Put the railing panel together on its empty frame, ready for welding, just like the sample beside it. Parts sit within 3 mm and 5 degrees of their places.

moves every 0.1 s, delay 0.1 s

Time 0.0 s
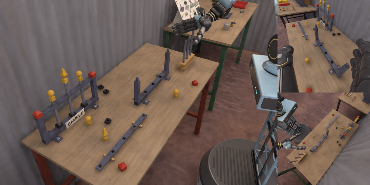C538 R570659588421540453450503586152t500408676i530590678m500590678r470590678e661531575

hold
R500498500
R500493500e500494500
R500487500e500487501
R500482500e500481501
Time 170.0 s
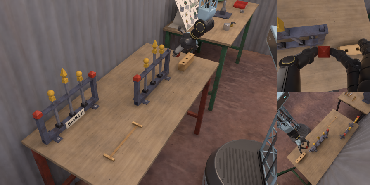C538 R562691601460583538564496576024t500475676i530595677m500523678r470595676e599520562

R474474519500491500500e519484503
R479481515500495501500e513491503
R487493510
R494504504
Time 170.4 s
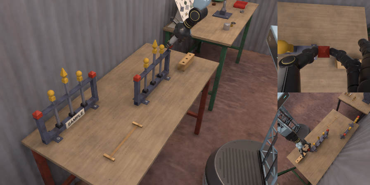C538 R551681608455583533555496583024t500475676i530595677m500523678r470595676e607512563

hold
R499501500
hold
hold
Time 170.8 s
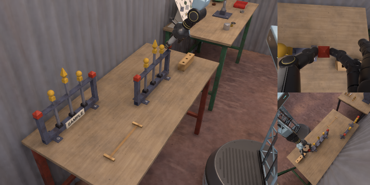C538 R550683609455583533555496583024t500475676i530595677m500523678r470595676e607514565

hold
R500501500
R499503500499500500500
R499504500
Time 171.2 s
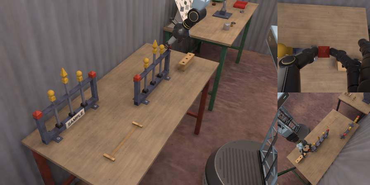C538 R550683609455583533555496583024t500475676i530595677m500523678r470595676e606514565

R499505500499499500500
R500505500
R501505500
R501505500
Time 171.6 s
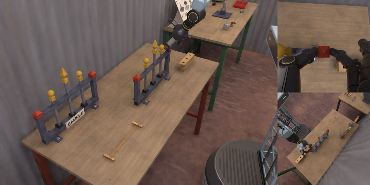C538 R550685609455583532554497584024t500475676i530595677m500523678r470595676e607516567

R500505500
R500505500
R500505500
R500505500
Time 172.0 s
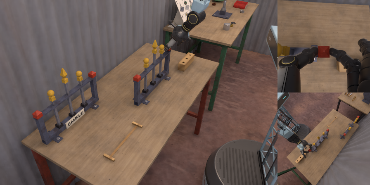C538 R550688609455583532554498584024t500475676i530595677m500523678r470595676e606518568

R500505500
R500506500
R500506500
R500500500
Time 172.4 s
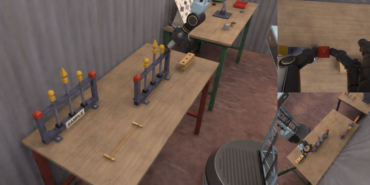C538 R550690609455583532554498584024t500475675i530595677m500523678r470595676e605520569

hold
hold
hold
hold
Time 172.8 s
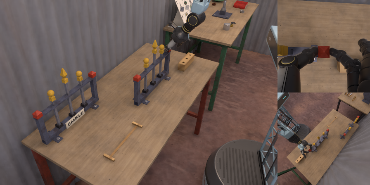C538 R550690609455583532554498584024t500475675i530595677m500523678r470595676e605520569

hold
Rt500508498m500486495
R500499500t500503499m500495498
Rt500499500m500501500
hold
Rt500499500
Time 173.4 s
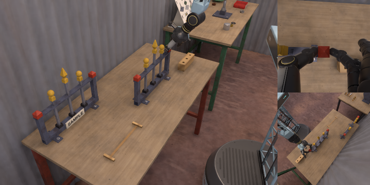C538 R550689609455583532554498584027t500474676i530595677m500524678r470595676e605519569

Rm500501500
Rt500497500m500503500
Rt500493500i500510495m500507500r500510495
Rt500491500i500517491m500508500r500517491
Rt500494500i500517490r500517490
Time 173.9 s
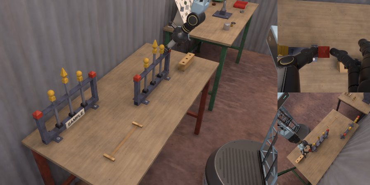C538 R550689609455583532554498584034t500471676i530597676m500528678r470597675e605519569

R500500500i500513491r500516489
Rr500514490
R500493500i500507494r500510492
R500483500i500507494r500506495
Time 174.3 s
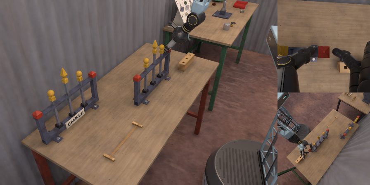C538 R550689609455583532554498584045t500465676i530612667m500533678r470619662e605519569

R507474502501499501500
R516467504502496503500
R526465508503493505500i500507495e540474507
R535467511504491508500e540477507
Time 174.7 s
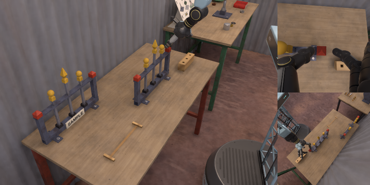C538 R553679610453582532552497585045t500465676i530613666m500533678r470624657e613511568

R537469511504490509500e537481506
R537469511503489510500i500505496e533483505
R536468511503488511500i500505496e528486503
R537467511502487511500i500505496e533488506
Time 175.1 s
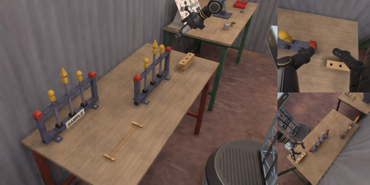C538 R567664614439573529540497592046t500465676i530618663m500534678r470624657e628502569

R538467511502488511500i500505495e541489510
R538468511501489510500e542490509
R533471510501491509500
R526475508500494506500
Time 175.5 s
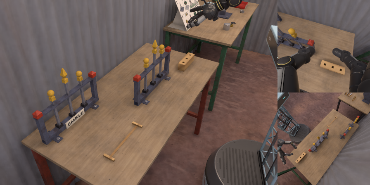C538 R583650619424562520524499597046t500465676i530623658m500534678r470624657e643496571

R521480506500497503500
R516484505
R510490503
R504496502
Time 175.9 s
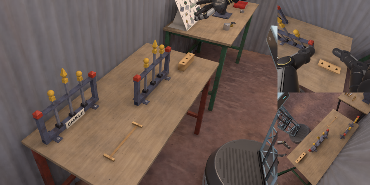C538 R592641621420558516519499598046t500465676i530625657m500534678r470624657e652492569

R501499501
hold
hold
hold
